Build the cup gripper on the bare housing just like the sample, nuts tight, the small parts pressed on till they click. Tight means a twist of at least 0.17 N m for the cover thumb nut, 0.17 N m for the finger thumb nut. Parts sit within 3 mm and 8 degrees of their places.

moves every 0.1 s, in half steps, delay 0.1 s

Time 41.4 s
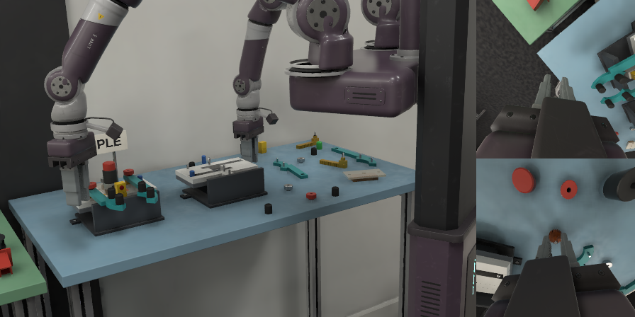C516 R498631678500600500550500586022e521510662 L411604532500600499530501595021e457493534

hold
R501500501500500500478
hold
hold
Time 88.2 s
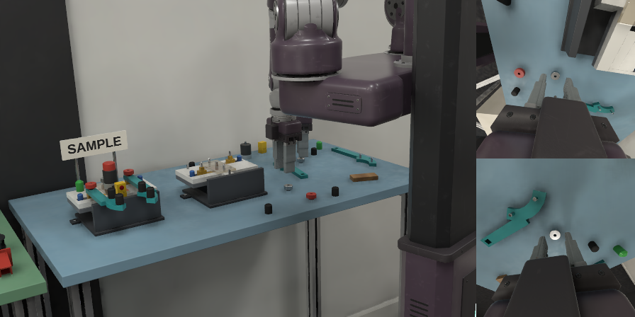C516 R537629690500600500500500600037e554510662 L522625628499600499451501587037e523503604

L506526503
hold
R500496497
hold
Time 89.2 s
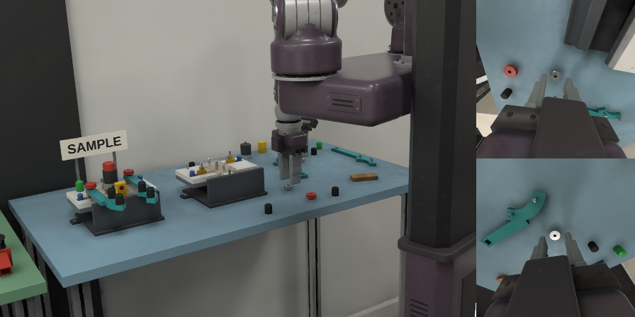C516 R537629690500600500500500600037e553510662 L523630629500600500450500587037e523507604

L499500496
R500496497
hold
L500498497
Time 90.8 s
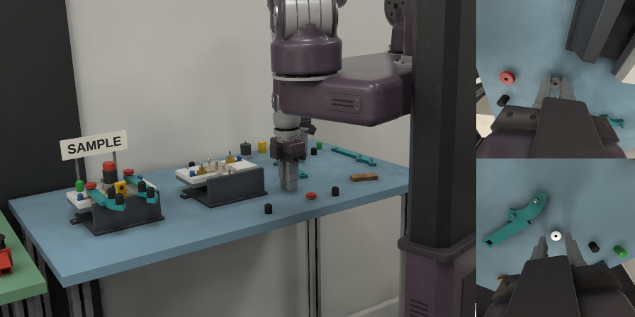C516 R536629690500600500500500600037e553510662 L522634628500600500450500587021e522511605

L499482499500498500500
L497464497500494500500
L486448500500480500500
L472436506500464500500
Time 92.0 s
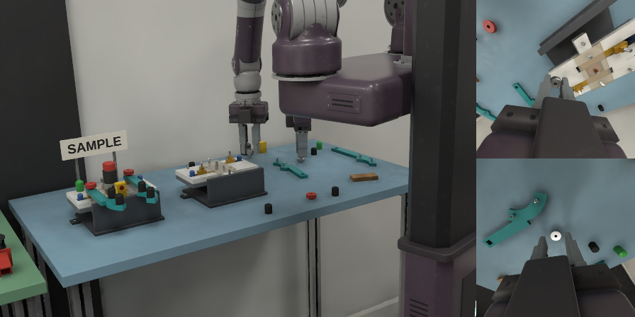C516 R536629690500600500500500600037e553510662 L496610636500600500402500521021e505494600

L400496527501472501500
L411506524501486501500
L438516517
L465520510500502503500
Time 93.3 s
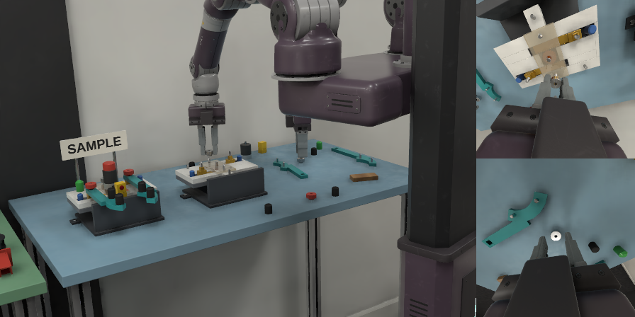C516 R536629690500600500500500600037e553510662 L471613644500600500400500500021e491505600

L497506497
L500506497
L500506497
L500506497
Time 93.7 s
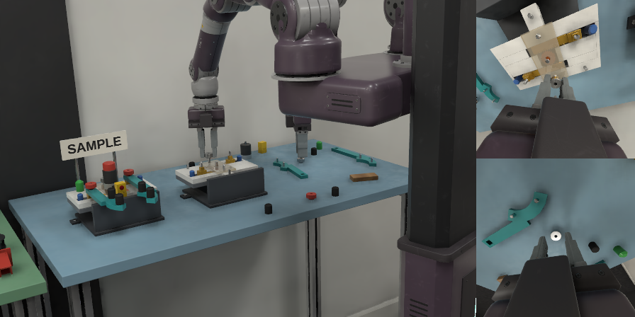C516 R536629690500600500500500600037e553510662 L470615644500600500400500500021e491507600

L500506497
L501508496
L500508497
L500504497
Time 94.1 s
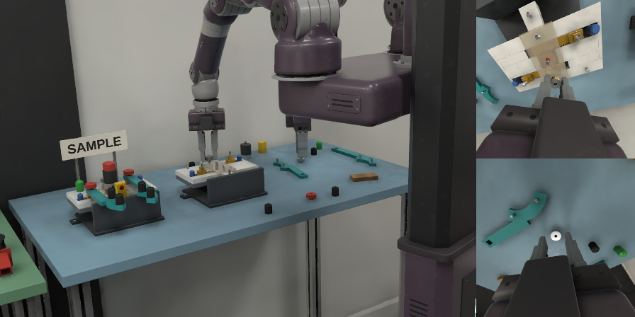C516 R536629690500600500500500600037e553510662 L470616644500600500400500500021e491508601

L500498497
hold
hold
hold
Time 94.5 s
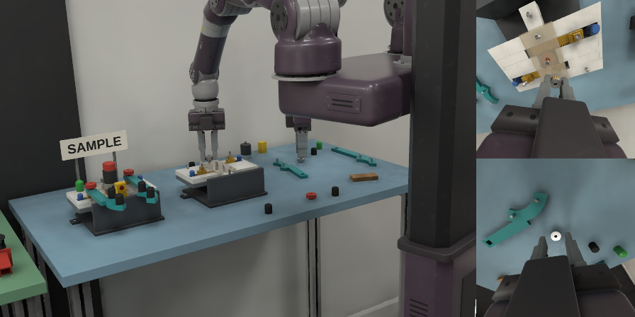C516 R536629690500600500500500600037e553510662 L470616644500600500400500500021e491508601

hold
hold
L500498497500548500500
L500498497500596500500
L500498497501616501500
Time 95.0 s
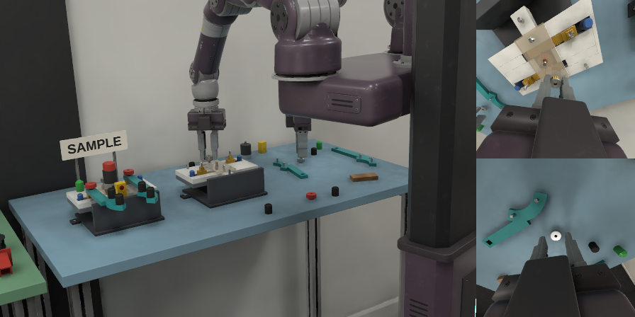C516 R536629690500600500500500600037e553510662 L470616644500600500403500523021e491508601

L500498497501616501500
L499498496499618501500
L499498496499620501500
L499498496500618503500
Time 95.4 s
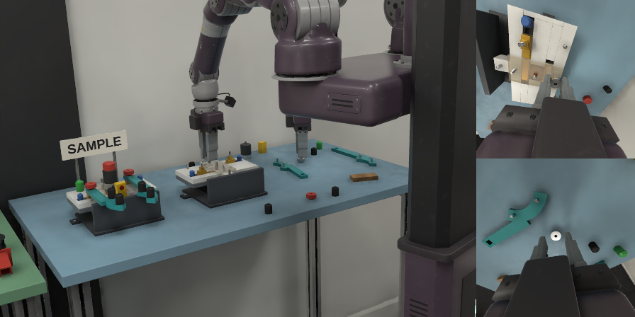C516 R536629690500600500500500600037e553510662 L470617644500600500453500589021e491508601

L500498497500618503500
L500498497500618503500
L499498499499618501500
L499498499499618501500
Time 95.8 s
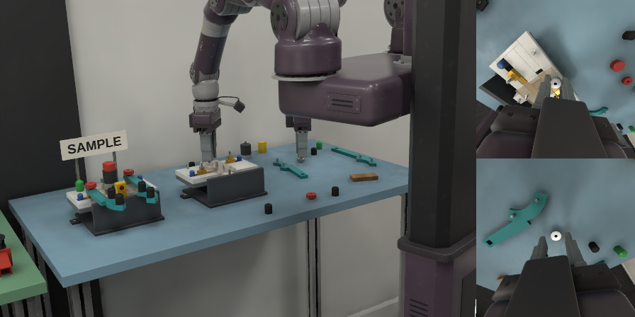C516 R536629690500600500500500600037e553510662 L470617644500600500547500588021e491508601

L499498499499618501500
L499498499500618503500
L499498499500620503500
L499498499500618503500
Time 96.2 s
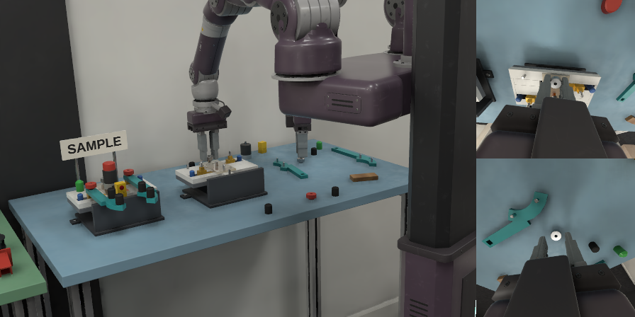C516 R536629690500600500500500600037e553510662 L470617644500600500595500532021e491508600

L500498500500618503500
L501498499500618503500
L501498499500618503500
L501498499500618503500
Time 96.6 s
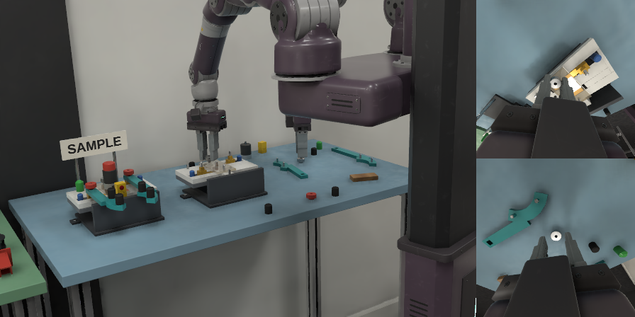C516 R536629690500600500500500600037e553510662 L470617644500600500580500440021e491508600

L501498499500618503500
L501498499501620501500
L501498499501618501500
L501498499501618501500
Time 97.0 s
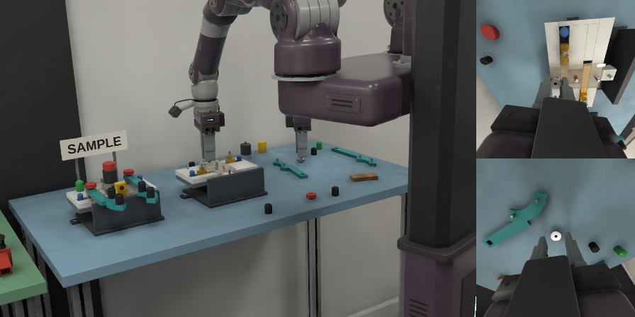C516 R536629690500600500500500600037e553510662 L470617644500600500516500401021e491508600

L503498497500618503500
L503498497499618501500
L503498497500612500500
L501498496500570500500
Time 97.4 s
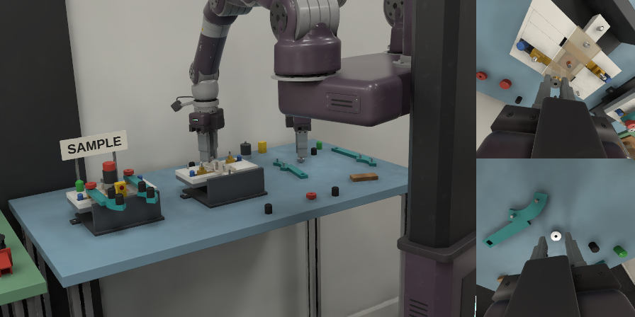C516 R536629690500600500500500600037e553510662 L470617644500600500429500429021e491508600

L501498496500528500500
hold
hold
L501498496500498500514
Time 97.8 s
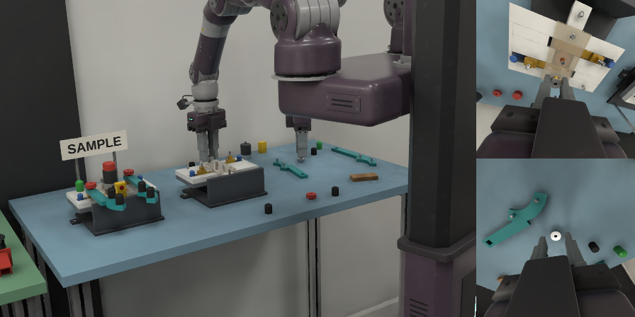C516 R536629690500600500500500600037e553510662 L470617644500600500421500439021e491508600

L501498496500498500509
L501498496500500500500
hold
L499498499500492500500
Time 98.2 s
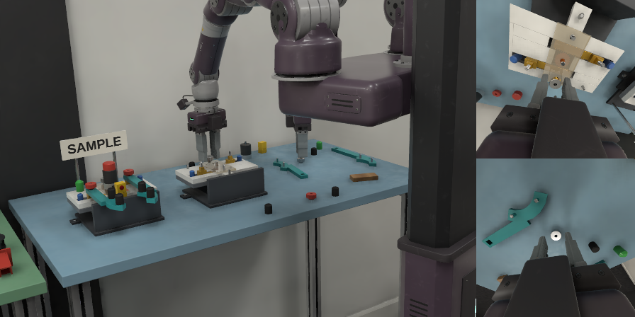C516 R536629690500600500500500600037e553510662 L470617644500600500421500438030e491508600

L500498497500454500500
L500498497501412499500
L501498499501390499500
L500498497500386500500
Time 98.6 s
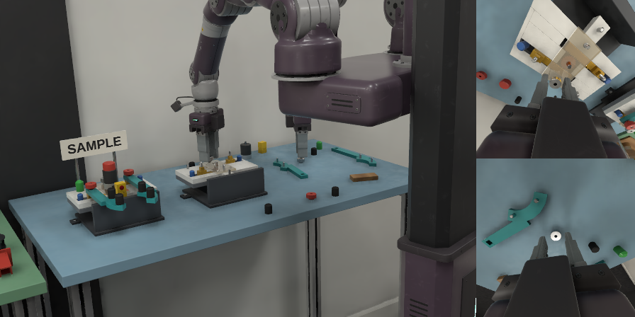C516 R536629690500600500500500600037e553510662 L470617644500600500454500411030e491508600

L501498496500386500500
L500498497501386499500
L501498499501386499500
L500500497501386499500
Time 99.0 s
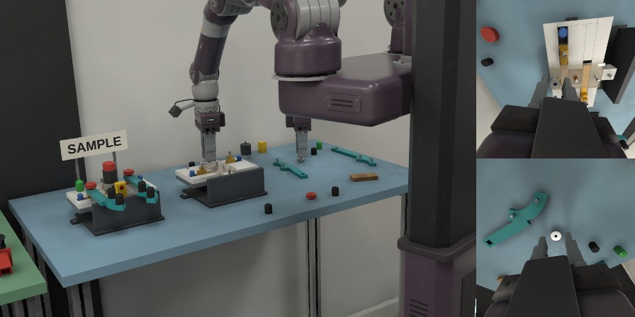C516 R536629690500600500500500600037e553510662 L470617644500600500544500410030e491508600

L501498496500386500500
L501498496500386497500
L500498497501386499500
L500498497501386499500
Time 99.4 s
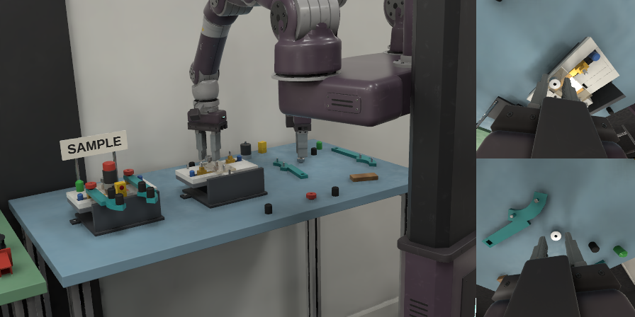C516 R536629690500600500500500600037e553510662 L470617644500600500596500473030e491508600

L500498497501386499500
L500498497500388497500
L500498497500386497500
L500498497500384500500
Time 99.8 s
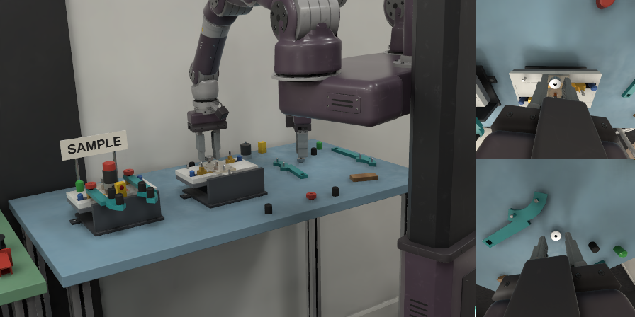C516 R536629690500600500500500600037e553510662 L470617644500600500585500553030e491508600

L500498497500386500500
L503498497501388499500
L500498497501386499500
L500498497501386499500
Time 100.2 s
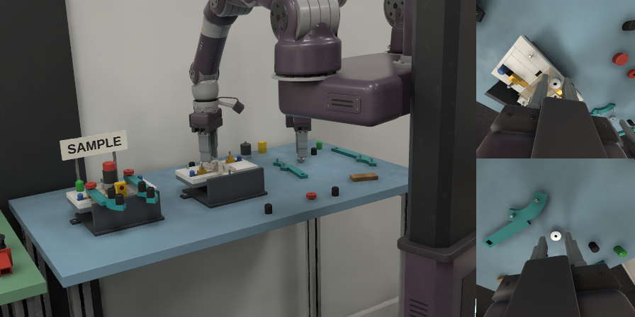C516 R536629690500600500500500600037e553510662 L470617644500600500518500598030e491508600

L500498497501386499500
L500498497501386499500
L500498497500386500500
L500498497500386500500
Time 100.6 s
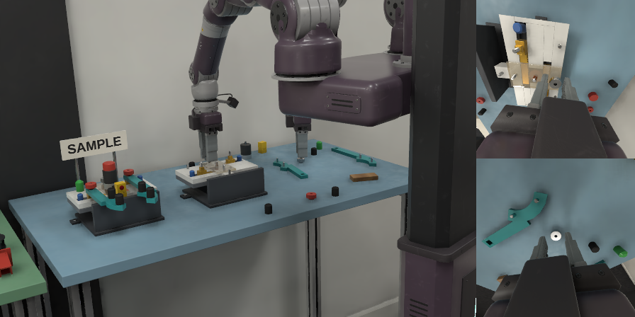C516 R536629690500600500500500600037e553510662 L470617644500600500447500585030e491508600

L501498499501386499500
L500498497501388499500
L501498496500388500500
L501498496500394500500
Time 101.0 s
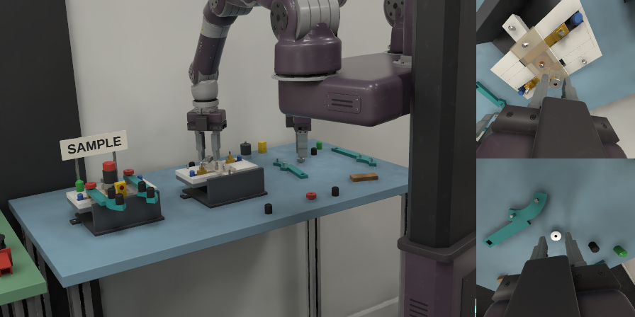C516 R536629690500600500500500600037e553510662 L470617644500600500402500519030e491509600

L500498497500432500500
L500498497500472500500
hold
hold
